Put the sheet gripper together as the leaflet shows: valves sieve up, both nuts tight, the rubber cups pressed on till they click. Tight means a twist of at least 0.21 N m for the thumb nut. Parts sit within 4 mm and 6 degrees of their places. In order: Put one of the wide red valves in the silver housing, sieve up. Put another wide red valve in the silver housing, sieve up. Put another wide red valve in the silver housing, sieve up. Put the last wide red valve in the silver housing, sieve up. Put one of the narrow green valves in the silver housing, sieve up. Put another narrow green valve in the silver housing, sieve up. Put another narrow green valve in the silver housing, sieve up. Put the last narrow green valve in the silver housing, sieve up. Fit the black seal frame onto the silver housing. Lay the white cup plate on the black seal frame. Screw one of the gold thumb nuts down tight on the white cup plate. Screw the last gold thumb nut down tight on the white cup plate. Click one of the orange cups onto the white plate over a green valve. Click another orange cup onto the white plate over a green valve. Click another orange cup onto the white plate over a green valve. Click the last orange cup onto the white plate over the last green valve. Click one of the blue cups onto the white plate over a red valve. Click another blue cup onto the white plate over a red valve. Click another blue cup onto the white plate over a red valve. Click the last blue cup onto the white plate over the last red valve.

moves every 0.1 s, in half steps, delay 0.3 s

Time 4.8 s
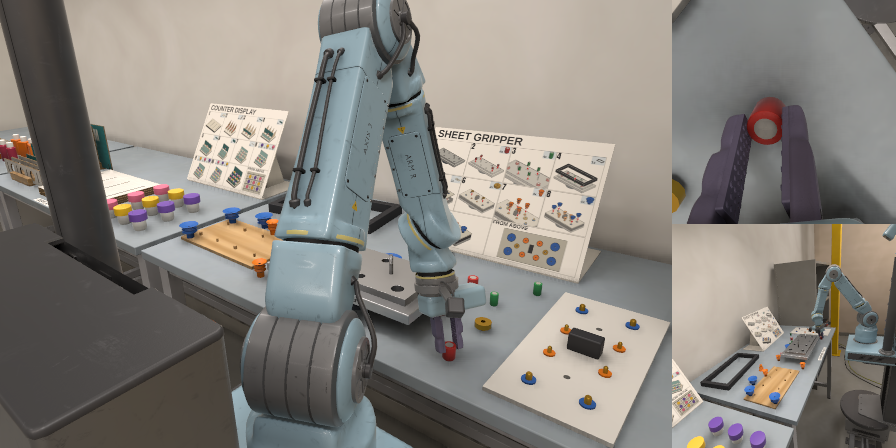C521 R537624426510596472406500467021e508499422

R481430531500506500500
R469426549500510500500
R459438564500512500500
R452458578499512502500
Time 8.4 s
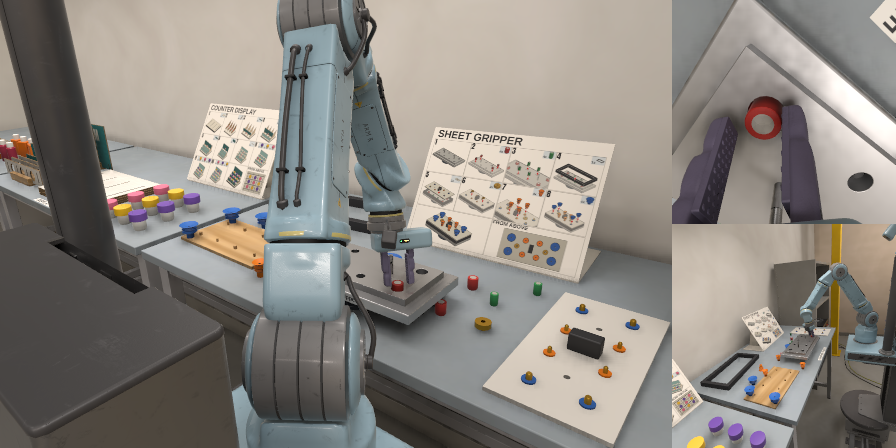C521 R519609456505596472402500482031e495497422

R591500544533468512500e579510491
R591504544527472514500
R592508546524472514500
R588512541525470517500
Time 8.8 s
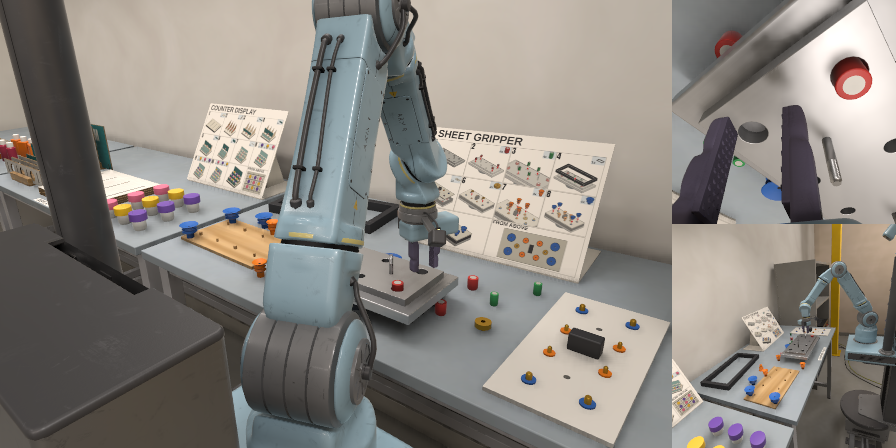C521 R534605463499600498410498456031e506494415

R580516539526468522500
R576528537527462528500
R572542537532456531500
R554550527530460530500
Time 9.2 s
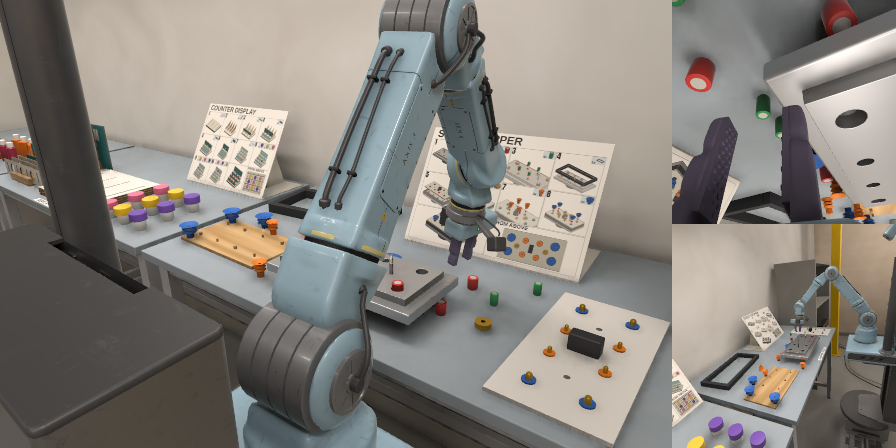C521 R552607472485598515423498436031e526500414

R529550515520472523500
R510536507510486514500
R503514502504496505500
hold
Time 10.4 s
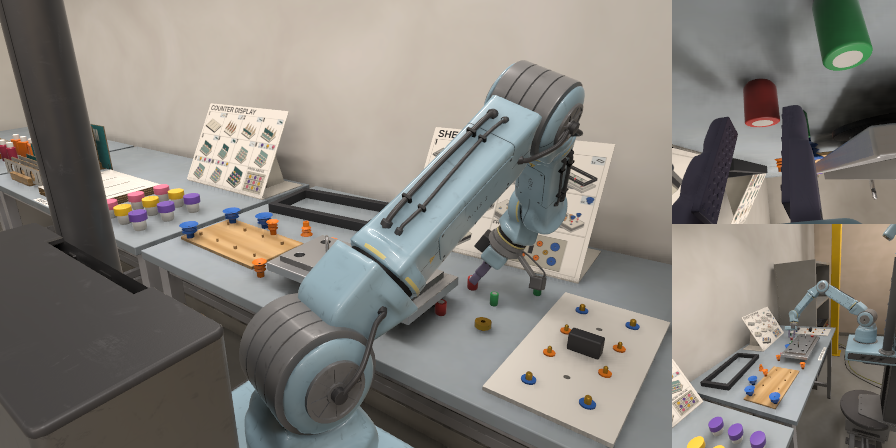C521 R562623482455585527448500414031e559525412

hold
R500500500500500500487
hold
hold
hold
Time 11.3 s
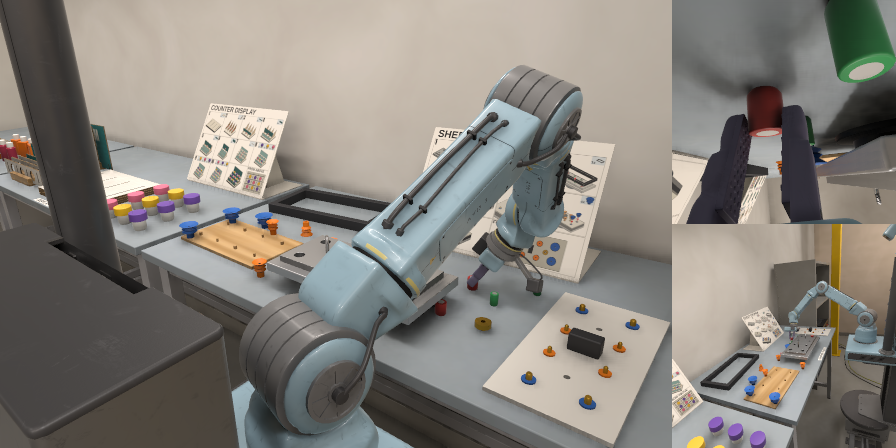C521 R562624483455585527448500414021e559527413

R506476494500502500500
R506452487500506500500
R479434481500514500500e463436473
R445428477500522500500
R424432473500522500500
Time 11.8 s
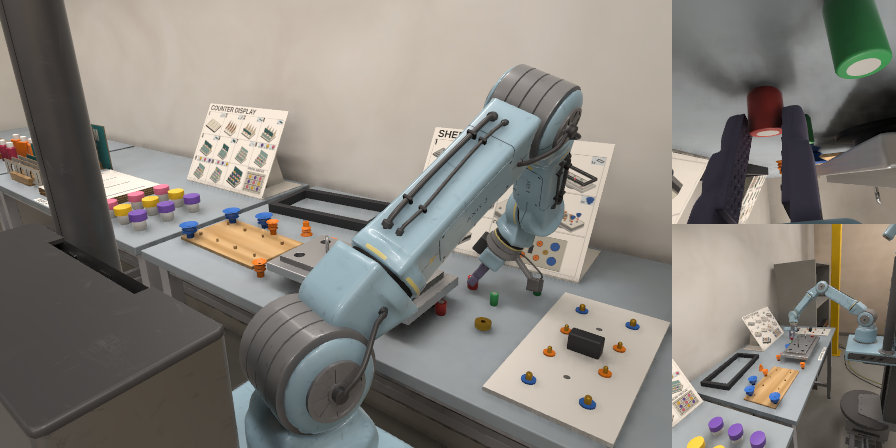C521 R562622482455585527448500415021e558525412

R418442468500520500500
R410454468499520502500
R412468469499522502500
R435500478500522500500
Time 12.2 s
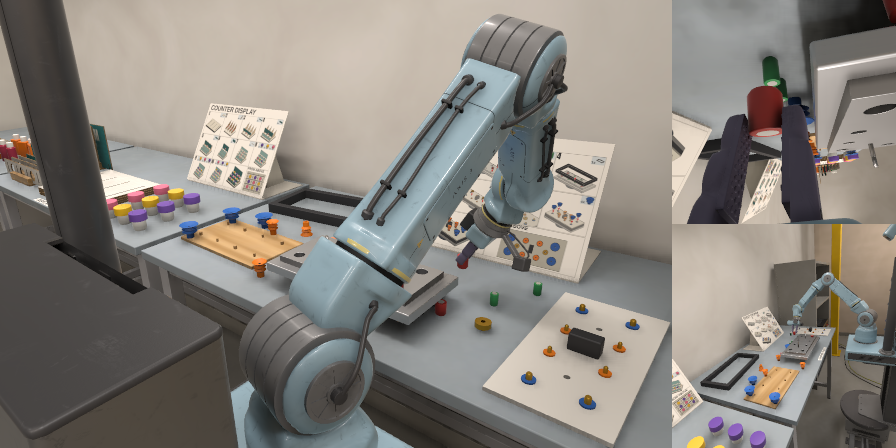C521 R553608478460585533437500423021e548509405

R463528487500516500500
R486526495499508502500
hold
hold
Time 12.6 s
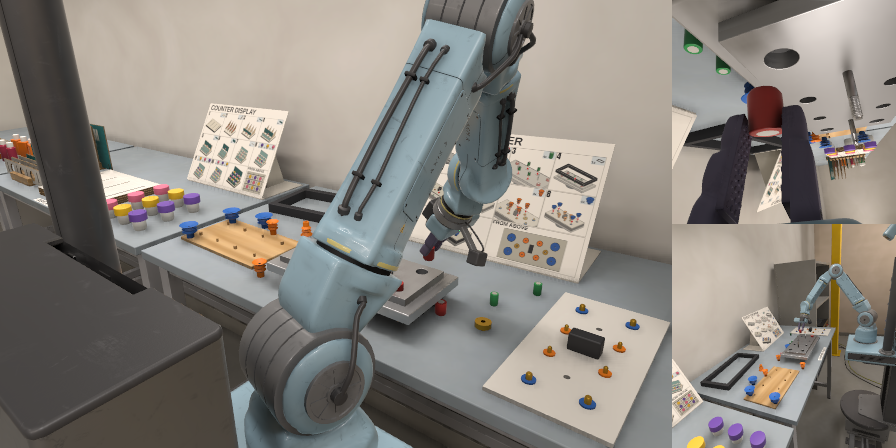C521 R535602471466585539425500434021e536498399

hold
R500500500
hold
hold
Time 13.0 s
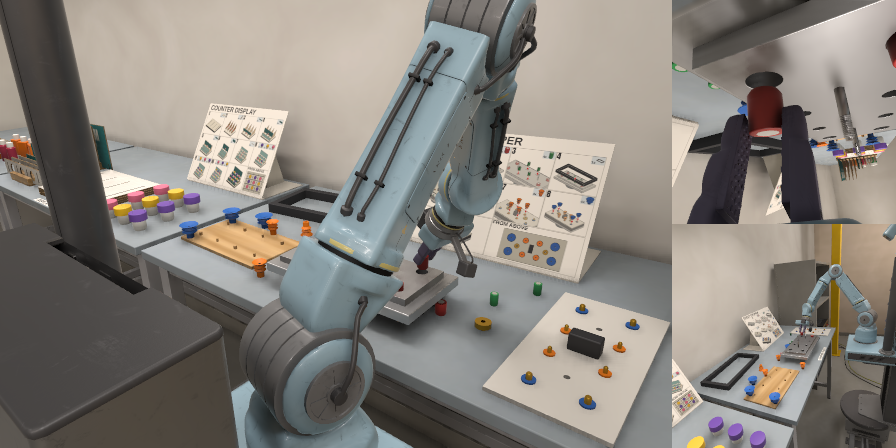C521 R533605471467585540422499437021e537499399

R499504502
R499508502
R499514502
R500516500
R500518500
R500516500
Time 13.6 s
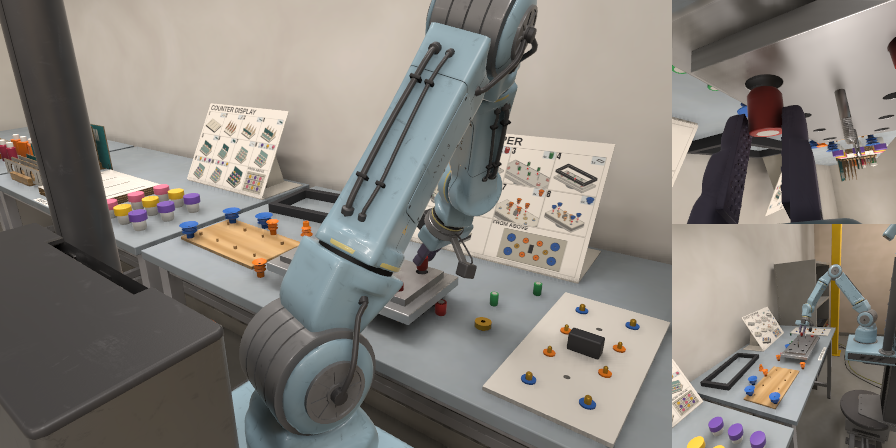C521 R533606471467585540422499437021e538499400

R500512500
R500506500501500498510
R497502498
R496500495
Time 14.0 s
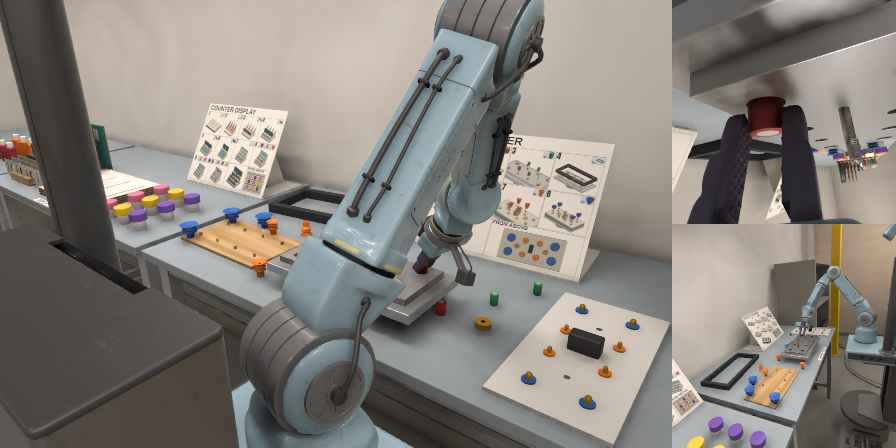C521 R533609471467585540423499437021e540501401

hold
hold
hold
hold
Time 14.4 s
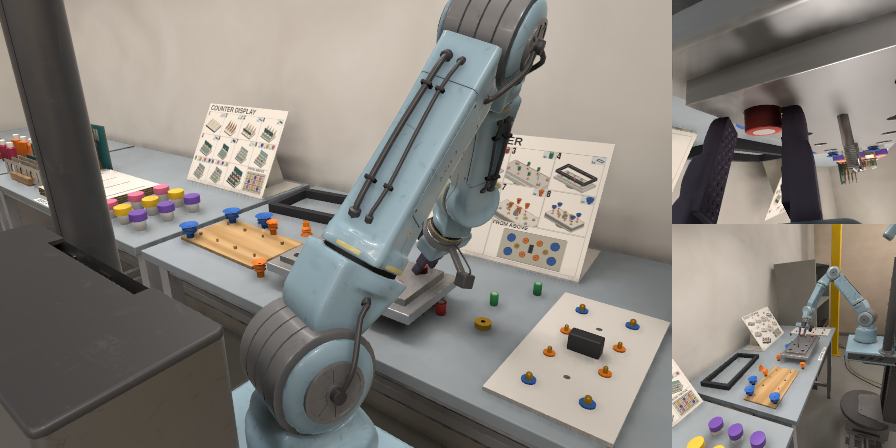C521 R533610471467585541423500437031e541502401

hold
R497482505500490500500
R490468515500478500500
R475472544500462500500
R462486573499452502500e487528566
R457498589499454502500
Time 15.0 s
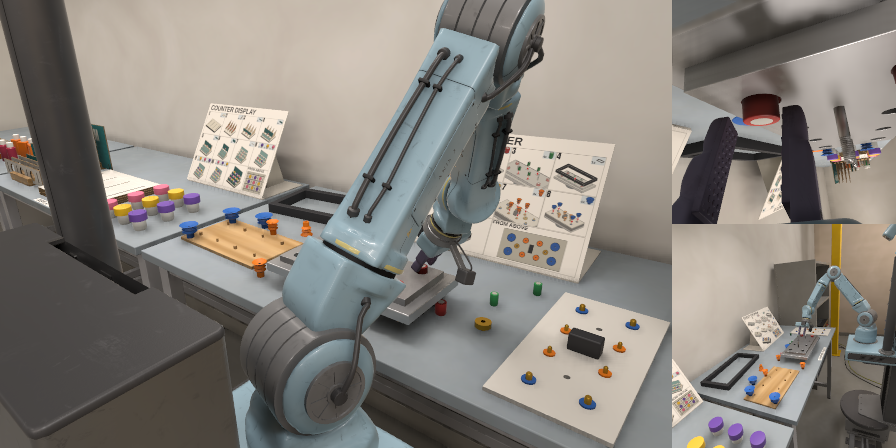C521 R532607471465585539426500433031e540501401

R454502592500460500500
R456504593500466500500
R456506593500466500500
R456512593500462500500
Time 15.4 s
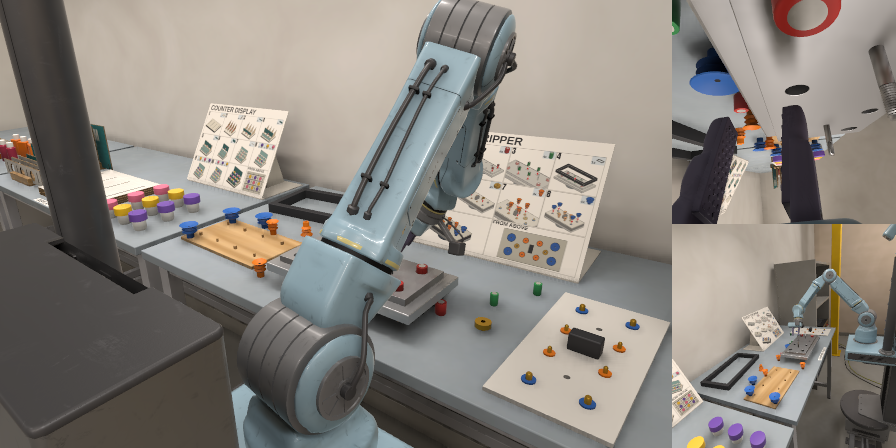C521 R524605487454585525452500413031e537505412

R458520587501460498500
R463530576503456499500
R467538567502452501500
R478546550500458500500
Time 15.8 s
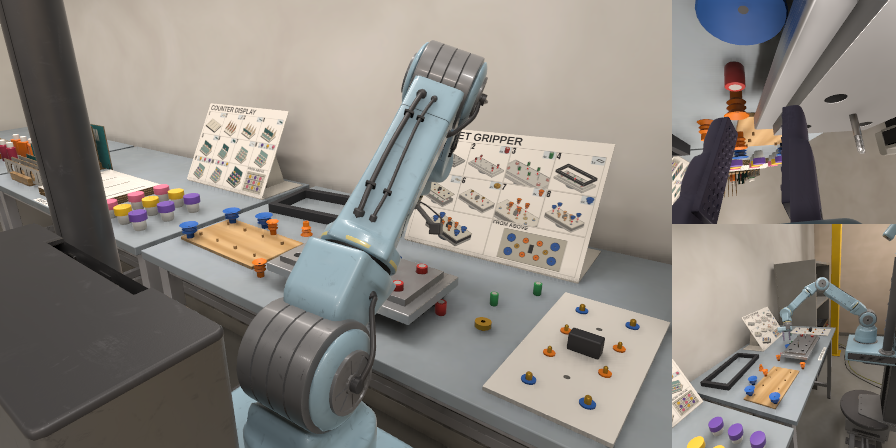C521 R516606505449585513474499403031e535519430

R484552530500468500500
R492538512500482500500
R498516503
hold
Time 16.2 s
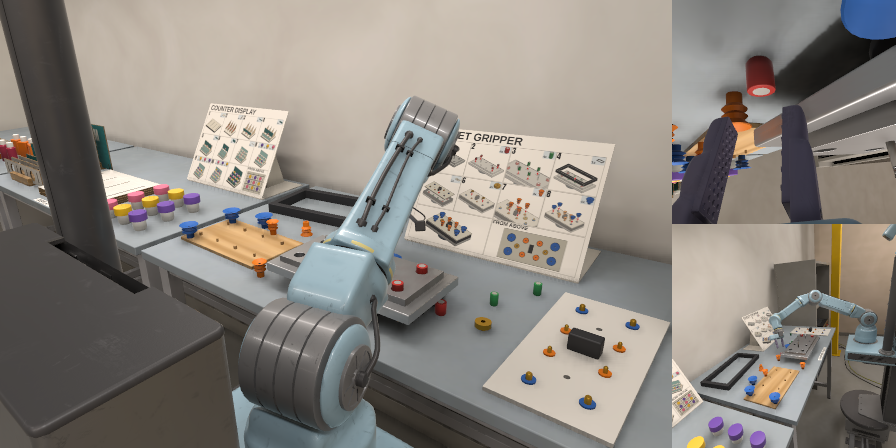C521 R509616521448585494511500401031e530539447

hold
R500502500
R489506498
R477514494
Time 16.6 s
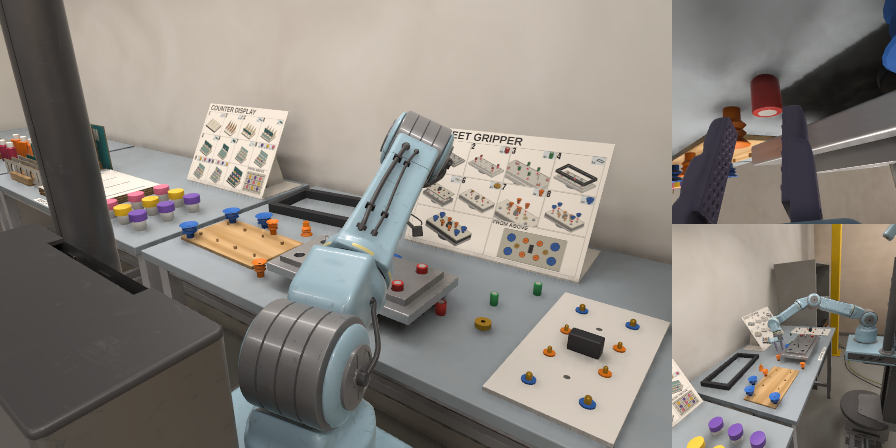C521 R508619521448585492516500401031e529545450

R473520496
R480522501
R489516502
R495506504
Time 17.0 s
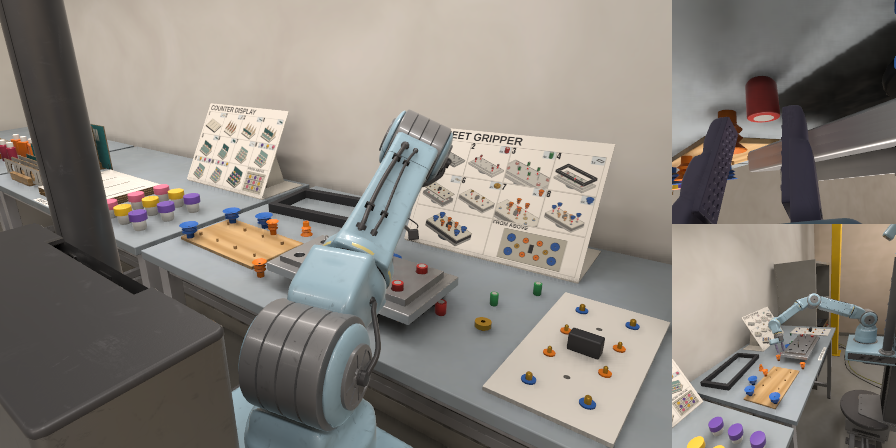C521 R506621521448585492515500401031e528545450

hold
hold
R500500500500500500487
hold
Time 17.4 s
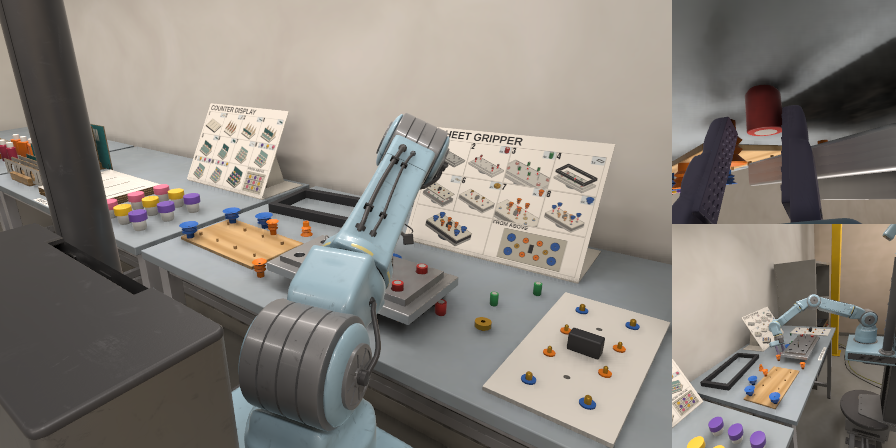C521 R503624521448585492515500401031e527546451

hold
hold
R500500500500500500495
hold
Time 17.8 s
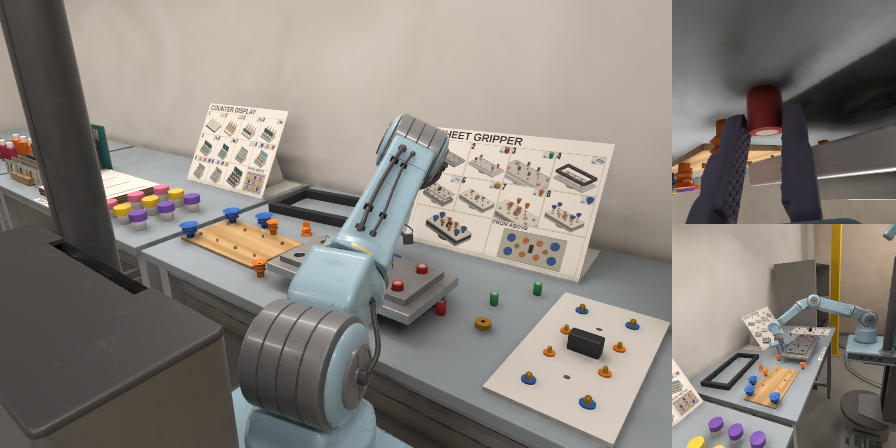C521 R503624521448585492515500401021e527546451

hold
R511480502
R518458502500504500500
R508432498500510500500
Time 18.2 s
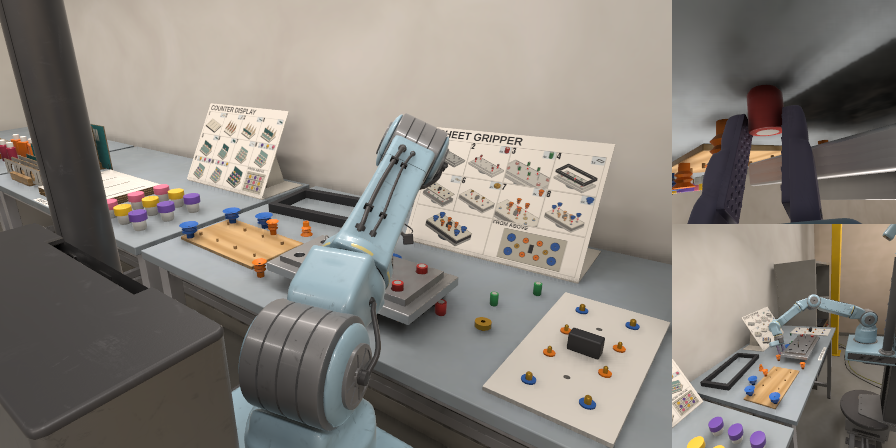C521 R503624521448585492515500401020e527546451

R490416490500518500500
R466418479500532500500e484404456
R448434470500544500500e474394446
R432462461500544500500
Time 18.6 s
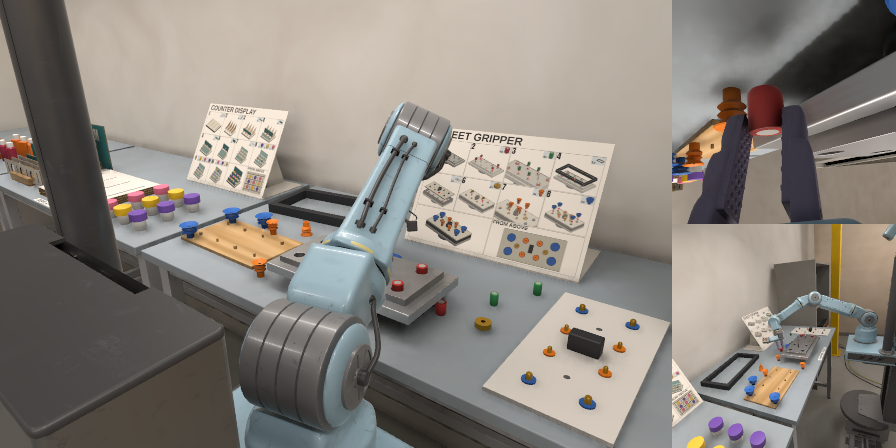C521 R505616521448585494512500401020e528541449

R430488457500540500500
R446510466500534500500
R469522479500526500500
R488518492500514500500
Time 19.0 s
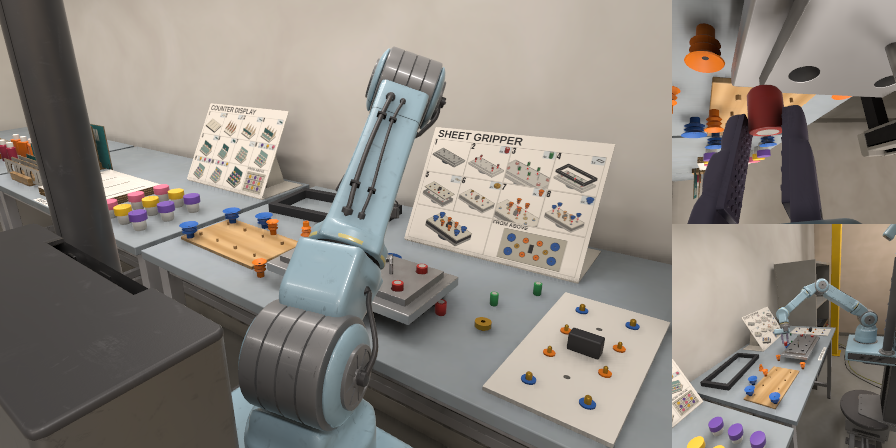C521 R494602515449585509483500401020e523521439

hold
hold
hold
hold
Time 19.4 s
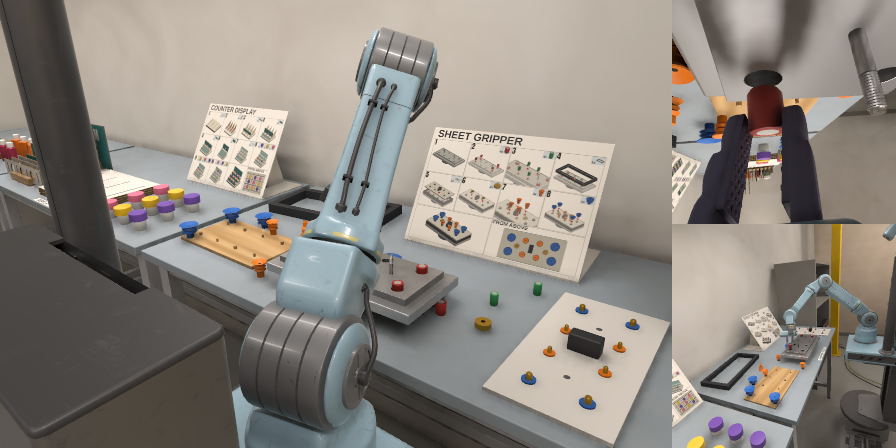C521 R486605510451585519464500407020e519514434

R500504500
R502508501
R502514501
R500516500
R500516500
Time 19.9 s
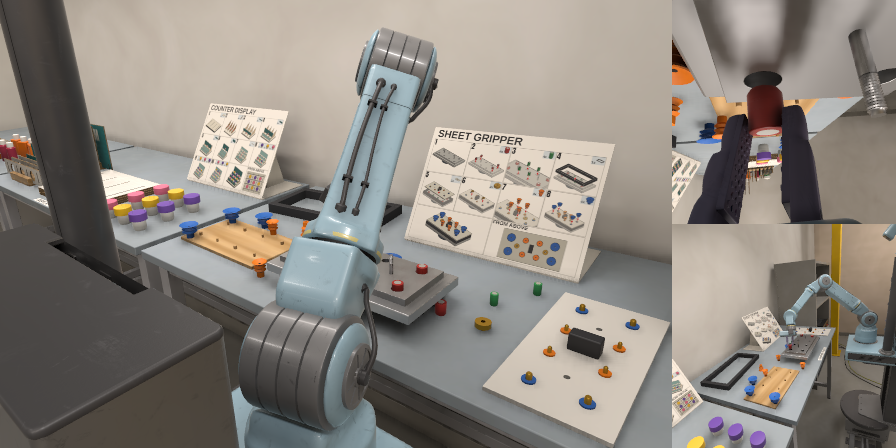C521 R486605510452585519464500407020e519514435

R500516500
R500512500
R500508500500500500510
R499502497
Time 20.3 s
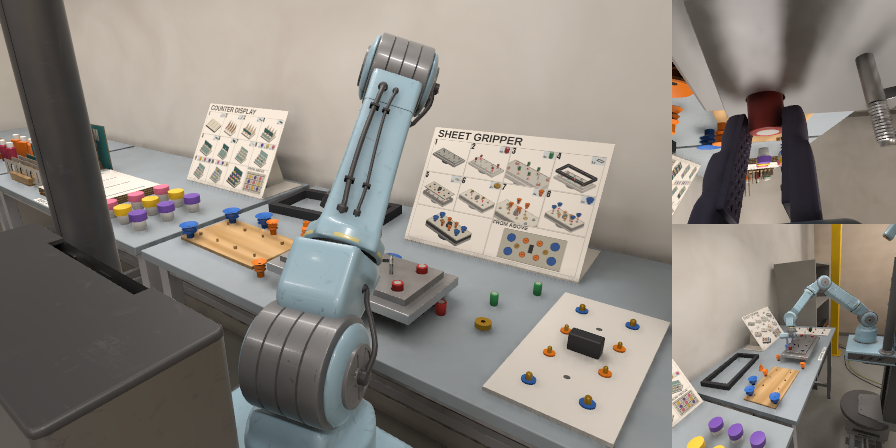C521 R487609510451585518464500407020e520516436

R498500496
R498500496
hold
hold
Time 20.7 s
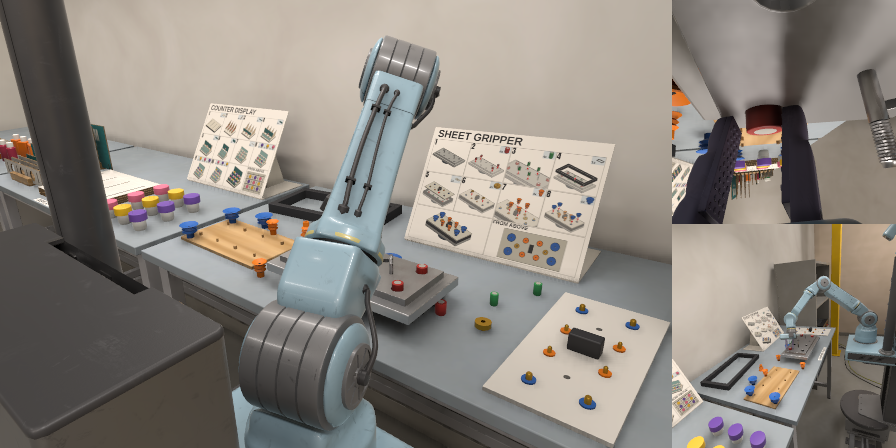C521 R486610510451585518464500407031e520517436

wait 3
R505474496502502501500
R512450489502504501500
R537444467499508502500
R560454447499512502500
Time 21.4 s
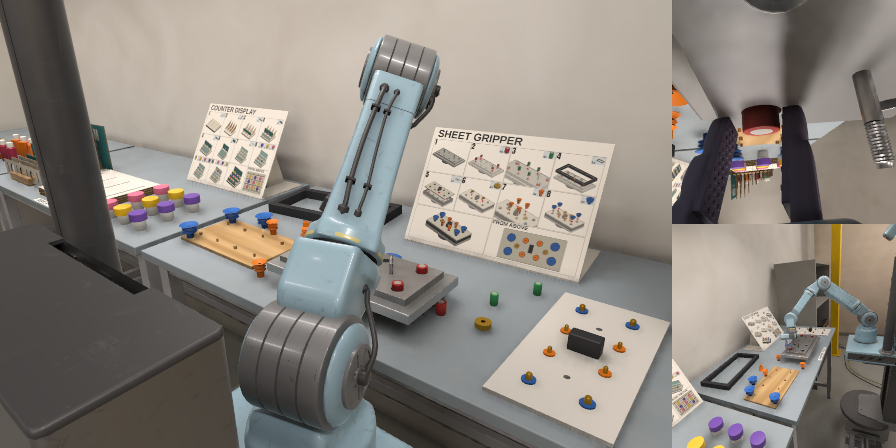C521 R486610510451585518464500407031e520516436

R575464432501512503500e528452430
R575474428502510501500
R577482429500508500500
R577484429499508502500
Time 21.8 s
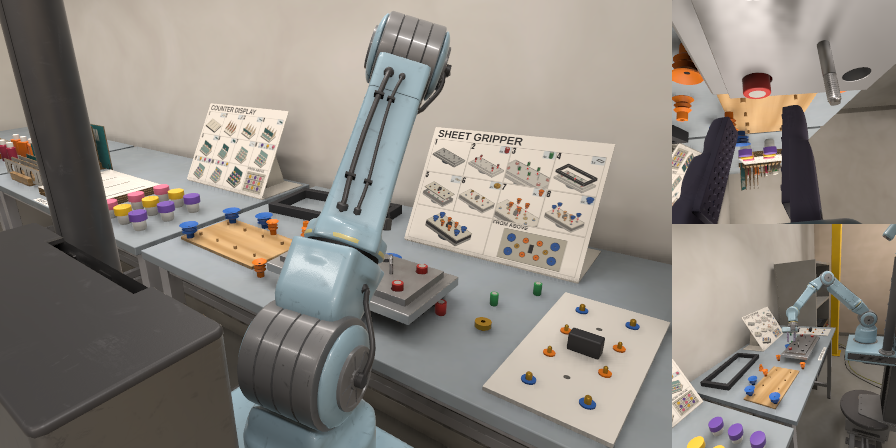C521 R494600503452585522459500409031e523508426

R578486427499508502500
R580488428501508503500
R577488429501510503500
R578490427500510500500
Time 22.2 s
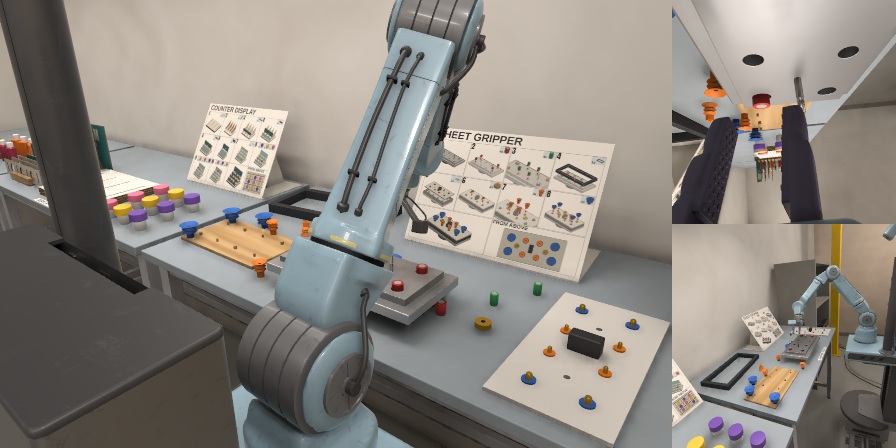C521 R510595487453584526452500412031e529500411

R578502427500512500500
R578518432501512503500
R569544441501512503500e537512474
R555566450500510500500
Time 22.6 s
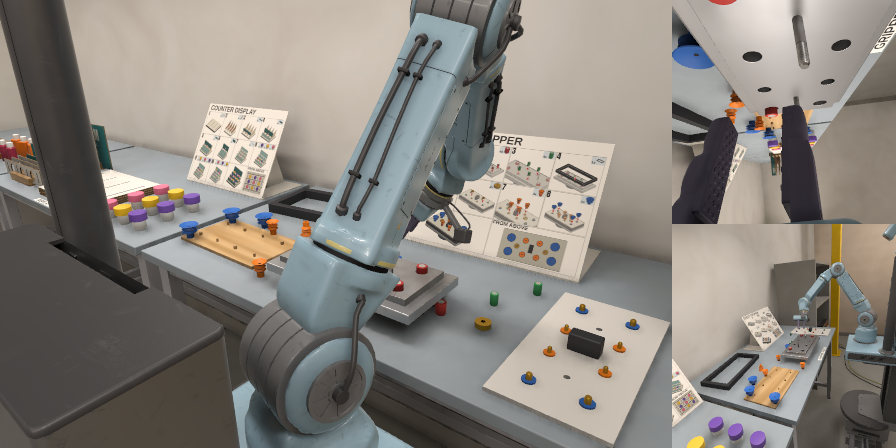C521 R527592471454584530446500416031e533495397

R539588464500508500500
R528596476500508500500
R513584487500506500500
R503564495
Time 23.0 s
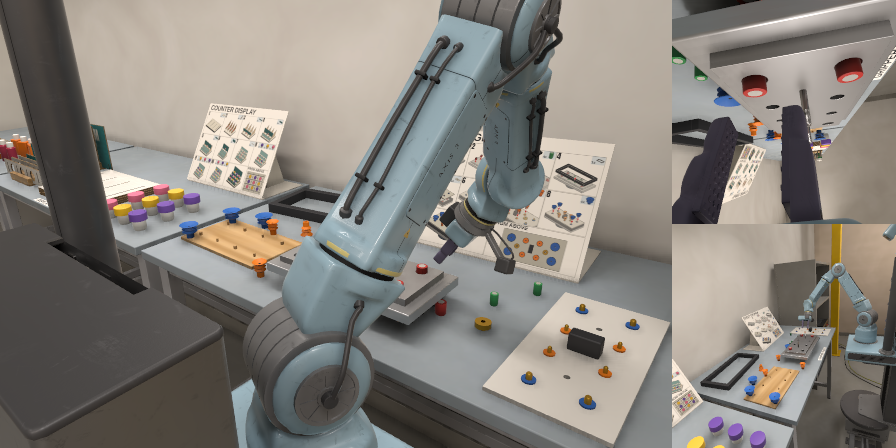C521 R541601458456583534439500421031e541498390

R501534498500502500500
hold
hold
hold
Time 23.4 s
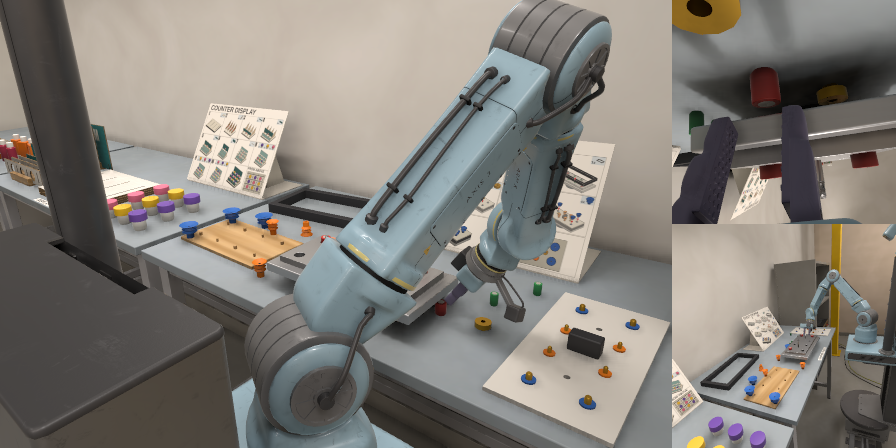C521 R545619454457583536436500423031e554509392

R490506510
R480512518
R480520518
R485522514
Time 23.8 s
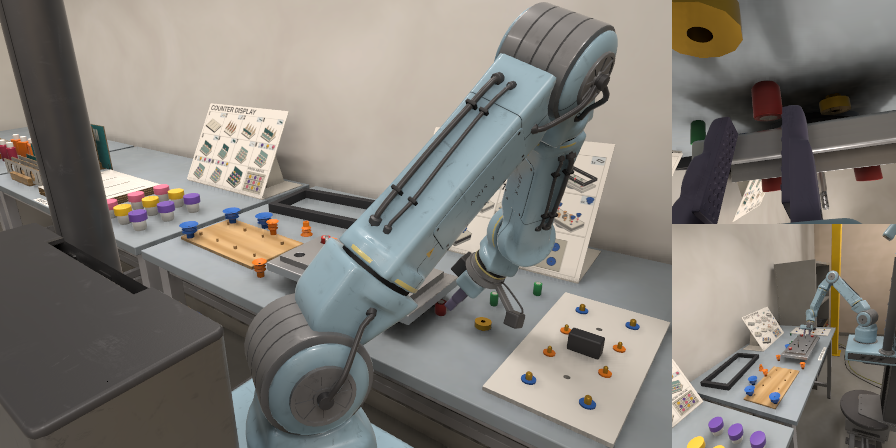C521 R545620454457582537435500424031e555509392

R493514510
R500504507
hold
hold
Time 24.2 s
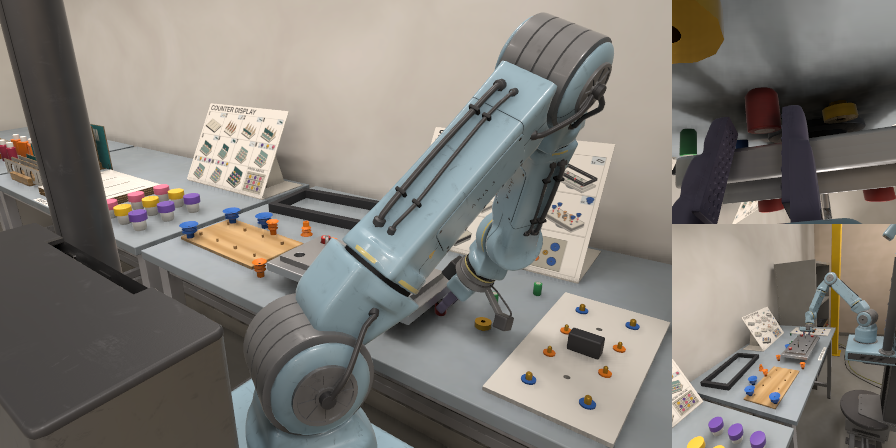C521 R542624458457582537435500424031e557513396

R500500500500500500487
hold
hold
hold
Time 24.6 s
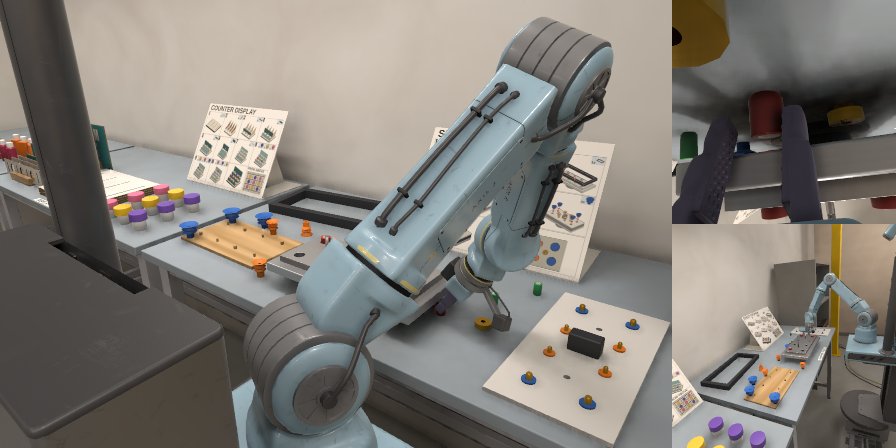C521 R542624459457583537435500424031e557513396

hold
R500500500500500500495
hold
hold
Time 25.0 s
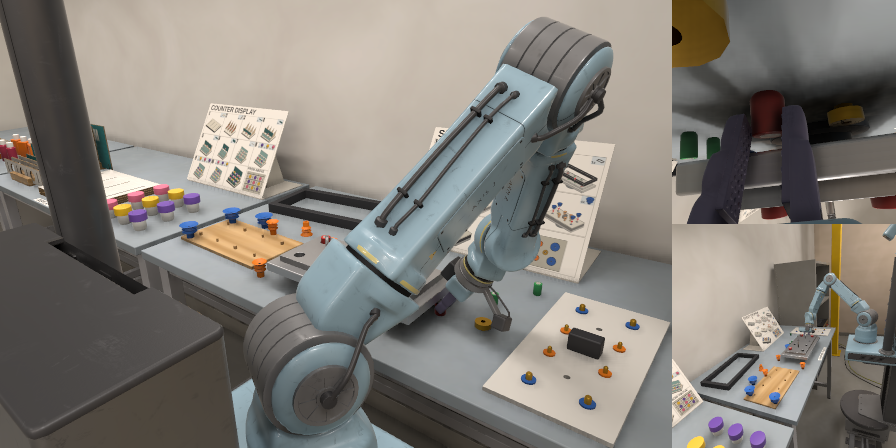C521 R542624459457583537435500424021e557513396

R518496483
R537486470
R533456472493510496500
R518424488486518488500
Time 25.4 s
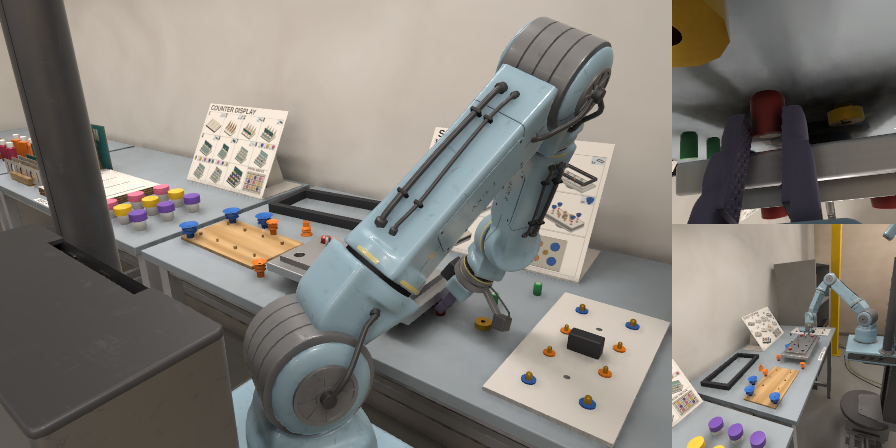C521 R542624459457583537435500424020e557513396

R502402497482526483500
R496400502480530484500
R482412512480534484500
R467432521478538485500
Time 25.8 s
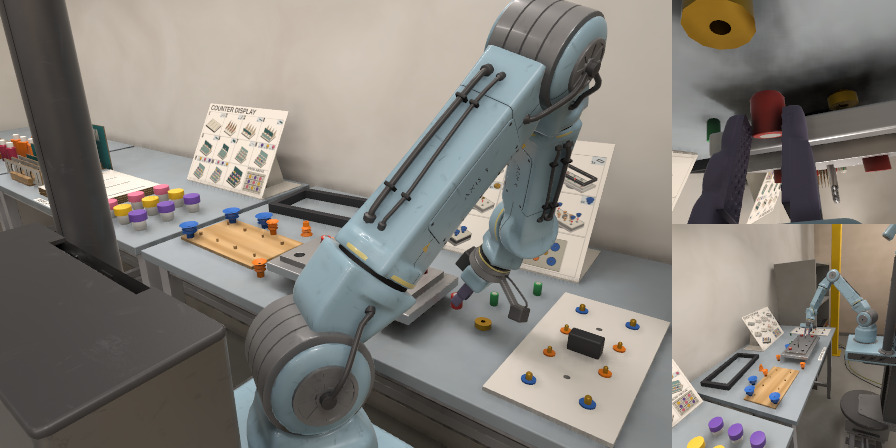C521 R548615454463586535430499429020e549504392

R457448524479540488500
R448464530481544492500
R439478533482548495500
R431490538482546498500
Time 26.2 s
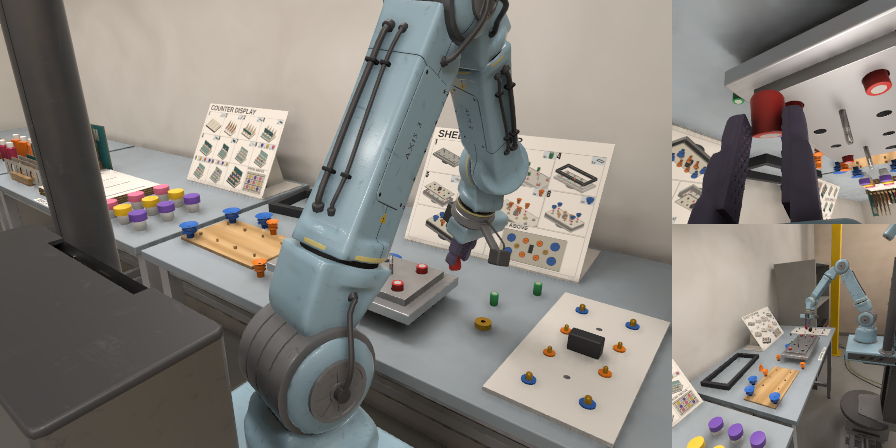C521 R544597456482594528414499449020e523490394

R421498541484546499500
R416508545484548499500
R411514549484548499500
R409518549488550497500
